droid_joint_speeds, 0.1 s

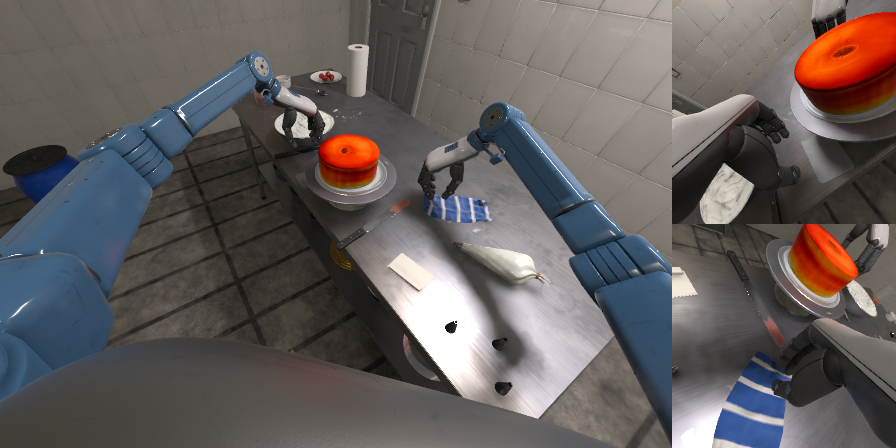R joints 63 22 -48 61 76 -85 -58, 871 -158 51, -1 -15 -99, 10 98 -15, 20, tips 21 46 176, 30 87 178, 6 87 178, -18 88 172, -39 91 155. L joints 75 37 -65 54 95 -67 -43, 949 332 132, 0 -1 -100, -61 79 0, 60, tips 21 -26 177, 30 -107 178, 6 -107 178, -18 -108 172, -39 -110 155. Torso joints 382. Camera 138 20 653, 64 16 -75, 23 -97 0

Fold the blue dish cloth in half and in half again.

[-0.03, 0.15, 0.09, 0.30, -0.08, 0.06, 0.47, 0.85, 0.000, 0.000, 0.000, 0.000, 0.000, 0.000, 0.000, 0.000, 0.000, 0.000, 0.000, 0.000, 0.000, 0.000, 0.000, 0.00, 0.00, 0.00, 0.00, 0.00, 0.00, 0.00, 0.56, 0.000, 0.000, 0.000, 0.000, 0.000, 0.000, 0.000, 0.000, 0.000, 0.000, 0.000, 0.000, 0.000, 0.000, 0.000, -0.001]
